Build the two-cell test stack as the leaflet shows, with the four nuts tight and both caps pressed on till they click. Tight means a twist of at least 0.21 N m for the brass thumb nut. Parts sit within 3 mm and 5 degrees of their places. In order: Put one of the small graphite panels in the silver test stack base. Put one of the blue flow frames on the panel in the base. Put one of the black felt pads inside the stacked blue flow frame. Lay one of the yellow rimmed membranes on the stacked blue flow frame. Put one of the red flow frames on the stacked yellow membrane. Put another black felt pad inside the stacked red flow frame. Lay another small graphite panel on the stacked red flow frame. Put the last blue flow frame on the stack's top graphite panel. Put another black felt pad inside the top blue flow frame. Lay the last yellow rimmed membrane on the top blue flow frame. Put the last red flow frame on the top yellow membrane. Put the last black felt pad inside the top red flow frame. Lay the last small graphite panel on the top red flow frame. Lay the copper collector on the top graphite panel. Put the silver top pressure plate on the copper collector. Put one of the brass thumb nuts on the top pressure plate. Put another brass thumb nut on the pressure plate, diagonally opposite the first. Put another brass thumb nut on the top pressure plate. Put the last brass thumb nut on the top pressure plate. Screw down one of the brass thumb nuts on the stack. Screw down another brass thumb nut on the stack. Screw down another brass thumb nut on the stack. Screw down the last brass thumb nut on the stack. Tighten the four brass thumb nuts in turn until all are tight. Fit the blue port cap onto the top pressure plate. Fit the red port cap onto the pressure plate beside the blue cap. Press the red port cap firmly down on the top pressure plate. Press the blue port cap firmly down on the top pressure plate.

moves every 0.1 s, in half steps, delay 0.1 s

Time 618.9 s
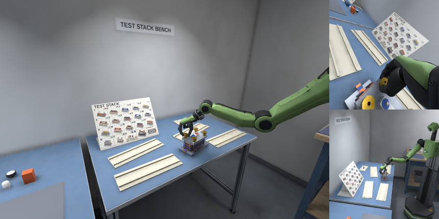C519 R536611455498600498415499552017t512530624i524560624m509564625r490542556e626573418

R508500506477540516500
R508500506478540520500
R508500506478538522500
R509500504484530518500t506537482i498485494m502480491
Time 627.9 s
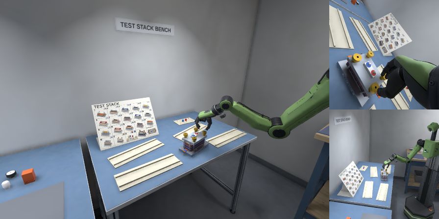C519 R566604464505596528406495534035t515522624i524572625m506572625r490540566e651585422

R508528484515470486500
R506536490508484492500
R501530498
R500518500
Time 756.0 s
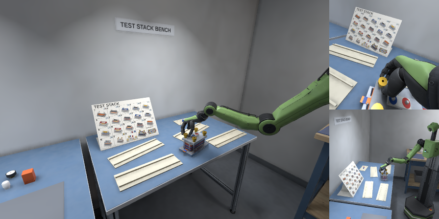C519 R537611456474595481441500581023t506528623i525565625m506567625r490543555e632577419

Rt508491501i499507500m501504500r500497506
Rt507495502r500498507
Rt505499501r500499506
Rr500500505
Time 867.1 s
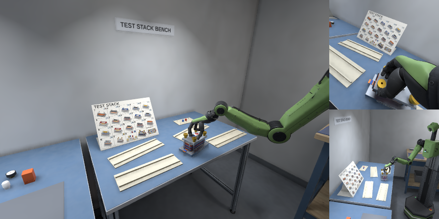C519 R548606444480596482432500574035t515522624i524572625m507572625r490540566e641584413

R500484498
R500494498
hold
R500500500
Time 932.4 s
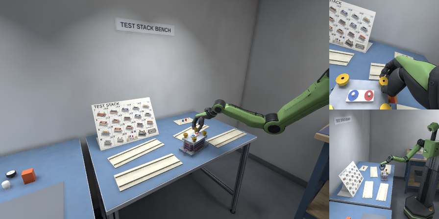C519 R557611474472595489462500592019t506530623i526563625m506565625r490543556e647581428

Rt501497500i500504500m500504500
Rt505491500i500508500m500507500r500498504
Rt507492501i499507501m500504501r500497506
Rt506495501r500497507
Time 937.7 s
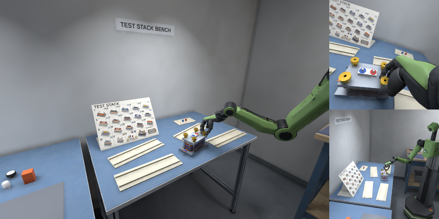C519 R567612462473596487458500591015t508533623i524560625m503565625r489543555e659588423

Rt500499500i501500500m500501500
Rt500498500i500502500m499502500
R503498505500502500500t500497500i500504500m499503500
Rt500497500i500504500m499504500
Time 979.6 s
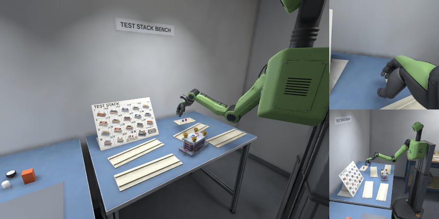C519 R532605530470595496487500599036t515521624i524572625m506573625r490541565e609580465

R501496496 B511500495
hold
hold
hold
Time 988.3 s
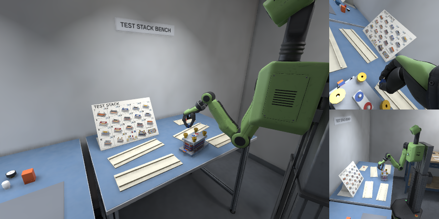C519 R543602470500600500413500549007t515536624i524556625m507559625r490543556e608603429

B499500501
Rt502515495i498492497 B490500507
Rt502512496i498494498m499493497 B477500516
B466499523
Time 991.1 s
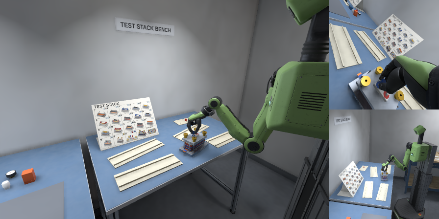C519 R548607456500600500410500543007t515535624i524556626m506559625r490543556e620604419

R502508500500500500500
R500506500
R500504500
R500502500t500512496i499492497
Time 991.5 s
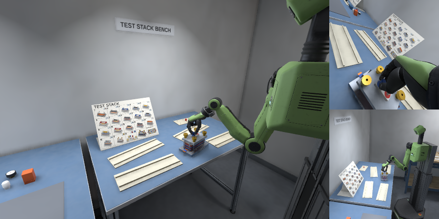C519 R548608456500600500410500543007t515535624i524556626m506558625r490543556e621604418

hold
hold
hold
R500504500t501515495i497492497m500491496
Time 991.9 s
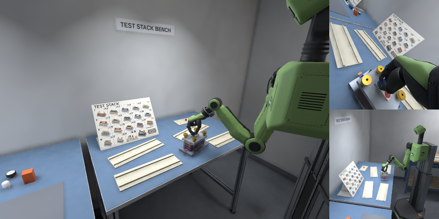C519 R548608456500600500410500543007t514535624i524555625m506559625r490543556e621604418

R500508500t503524491i497488495m500487494
R500510502t503527489i497487494m500486493
R500512502t504529487i497486493m499485492
R500516500t504532484i496485493m498483491
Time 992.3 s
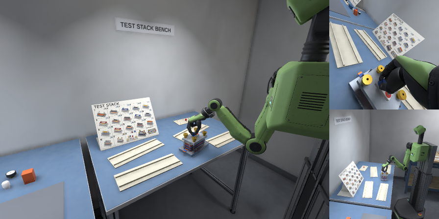C519 R548609456499600500410499543005t514536624i525553624m507558625r490543556e622604418

R500518500t505536481i495485492m498482490
R500518502t505537480m499481489
R499518504t505535481i496485493m502482490
Rt507535481i499483492m504483491
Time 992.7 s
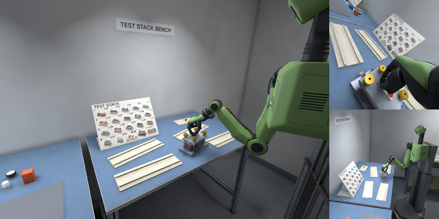C519 R548610454499600500410499543004t513537623i519553624m504559625r490543556e622604416

hold
hold
Ri496493496m501482491
R495512505i497498499m501481490
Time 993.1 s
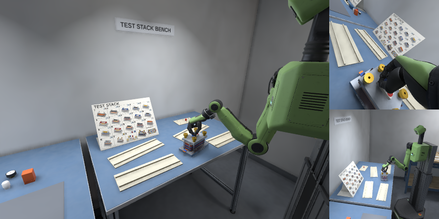C519 R549611455499600501410499543000t518540623i523543620m504559624r490543556e623605417

R495506505t502533482i497496498m501481491
R496500507
R496496509i499494496
R496492509
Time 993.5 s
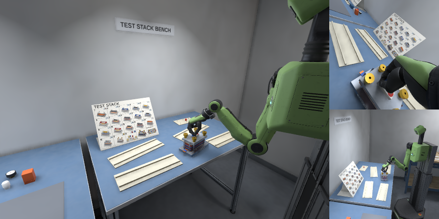C519 R549610455500600500410500543000t518541622i521544621m500556624r490543556e622605417

hold
R491492506t501532482i496494498m503488493
hold
Ri496491496
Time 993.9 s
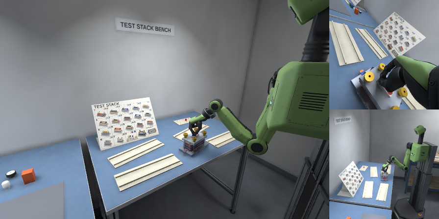C519 R550610455500600500410500543000t515545621i520545622m505546620r490543556e622604417

Rt506530482i499489494m499492496
Rt506531482
Rt506531483m499493496
Rt504521490i500499499m499499499r500499502
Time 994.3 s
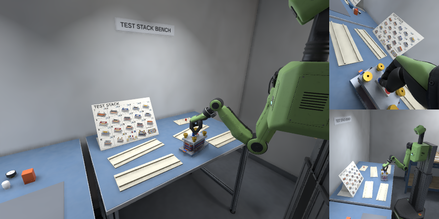C519 R551609455500600500410500543000t514544622i520542621m506544620r490543556e622604418

Rt502499499i502513503m501512503r500497506
Rt501483503i503525505m501522505r500499507
Rt502482503i503524505r500499506
Rm501519506r500499505
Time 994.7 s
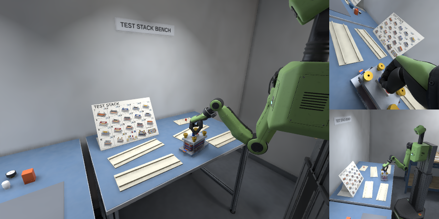C519 R551609455500600500410500543000t512541621i521545619m505549619r490541563e622604418

Ri503523507m501519507
Ri503525508m501522508
Ri504530508m502526509
Ri504534508m502529509
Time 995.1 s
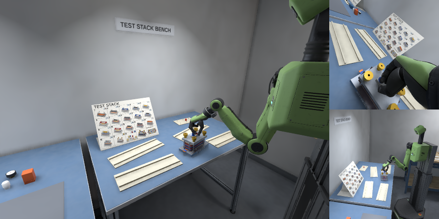C519 R551609455500600500410500543009t515526624i521547619m505552619r490540566e622604418

Ri505539507m502531509
Ri505541507m503532509
Ri506543505m503532508
Ri506544504m503532507
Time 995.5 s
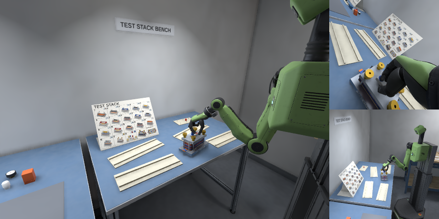C519 R552607456499600501410499543017t515526624i522555621m506561622r490540566e622604418

Ri506543504m503532507
Ri507542503m504530506
R471518499i507541502m504529505
R469508497
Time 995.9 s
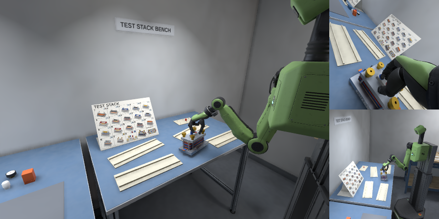C519 R552607456498600501410498544024t515526625i522562624m505569625r490540566e622604418

R469494497i508538501m505526504
R468476495497496497500m505524504
R470464493i507531499m505519503
R477470491i501510499m506514502
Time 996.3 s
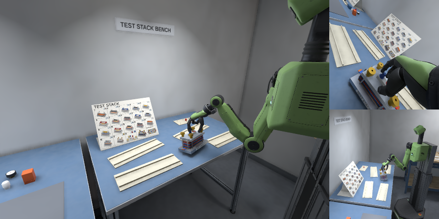C519 R549602456500600500410500543053t515526625i530597625m509592630r490540566e617603421

R496488493i495479501m499483498
R506496499i494472501m497477496
R504500501i495476500m497479496
R498502500500500500500i498488499
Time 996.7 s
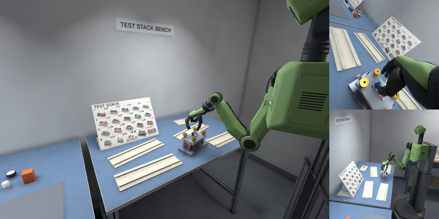C519 R549600456500600500409500542031t515526625i524572626m507572626r490540566e615603421

R495500497 B501500500
B510500506
B523500515
R495504503 B534500519
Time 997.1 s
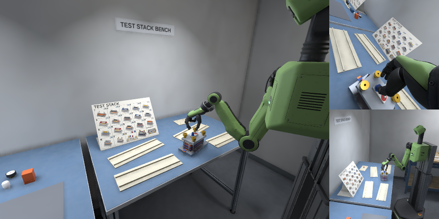C519 R543600455499600500408500540027t515526625i524568626m506568626r490540566e610603423

B535500517
B525500513
hold
hold
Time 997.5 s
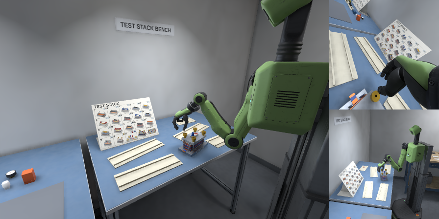C519 R528601458501600499407501536027t515526625i524568626m506568626r490540566e598603427

hold
hold
hold
hold
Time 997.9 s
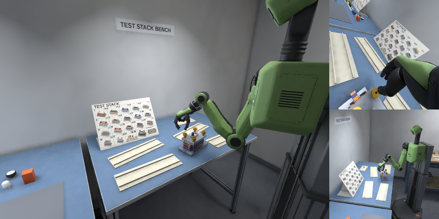C519 R529601457500600500407500536027t515526625i524568626m506568626r490540566e599603427

hold
hold
hold
hold
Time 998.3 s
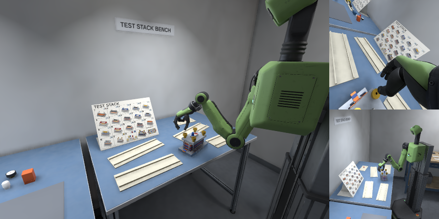C519 R530600457500600500407500536027t515526625i524568626m506568626r490540566e599603427

R498504517501504498500
R497508538503510497500
R495512567505518495500
R494518590506524492500
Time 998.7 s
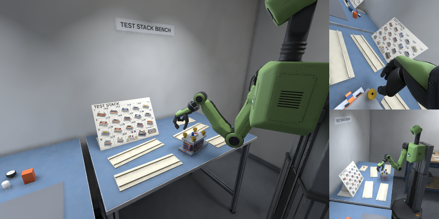C519 R529602465503600502410502543027t515526625i524568626m506568626r490540566e599602434

R495522600506526492500
R498522603507528494500
R504524602507528494500
R505524601505528495500
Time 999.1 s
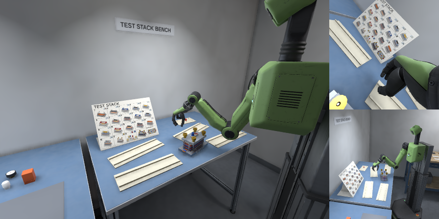C519 R528607486509599505421504561027t515526625i524568626m506568626r490540566e601598449

R507526601505528495500
R509526601505528497500
R514526602504528499500
R518524601504528499500
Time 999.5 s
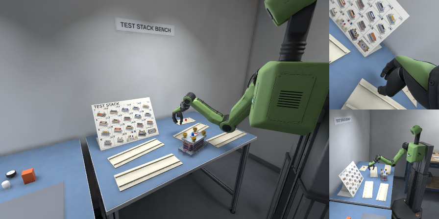C519 R530613508513599505435505576027t515526625i524568626m506568626r490540566e602593461

R520524600504528499500
R522524600502528500500
R524522601502528501500
R528522600503528503500
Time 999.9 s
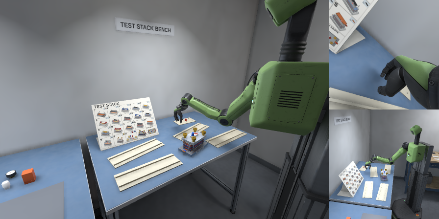C519 R534618530515599503453505588027t515526625i524568626m506568626r490540566e602587471

R534522599503528505500
R537520596503528505500
R539518596504528507500
R543516595502528508500
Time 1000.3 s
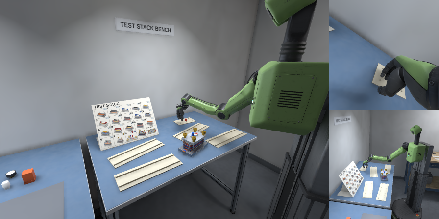C519 R542623551511599501473502596027t515526625i524568626m506568626r490540566e600579479

R548514591502528510500
R548510581503526512500
R539506561504520509500
R528504539504514507500
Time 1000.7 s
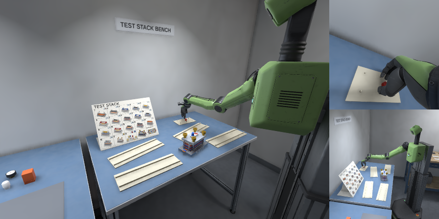C519 R551625568504600501491499600027t515526625i524568626m506568626r490540566e598570486

R514502517
hold
hold
hold
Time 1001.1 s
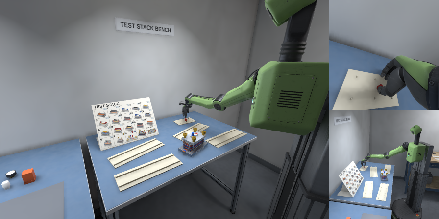C519 R552626570503600502494498600027t515526625i524568626m506568626r490540566e598569487

R510500500500504500500
R520500499500510500500
R524498498500510500500
R522498497500510500500
